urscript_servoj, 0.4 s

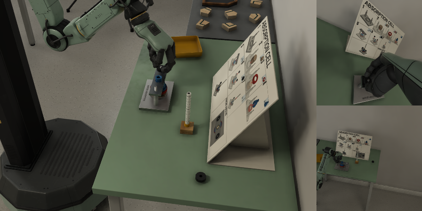R joints 8 8 123 -13 -96 16, 573 -96 95, 0 0 -100, 87 -49 0, 16, tips 13 38 147, 31 71 149, 9 77 150, -13 51 67. Torso joints 630. Camera 762 -1165 851, -14 74 -66, 98 18 -1
servoj([0.1413, 0.1479, 2.1449, -0.2202, -1.6739, 0.2784])
rq_move(219)
set_thumb([0.013, 0.038, 0.147])
set_index([0.031, 0.071, 0.149])
set_middle([0.009, 0.077, 0.150])
set_ring([-0.013, 0.051, 0.067])
set_torso([0.630])

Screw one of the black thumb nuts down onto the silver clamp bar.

servoj([0.0906, 0.1676, 2.1162, -0.3535, -1.7203, 0.4439])
rq_move(255)
set_thumb([0.030, 0.072, 0.133])
set_index([0.028, 0.055, 0.143])
set_middle([0.007, 0.056, 0.140])
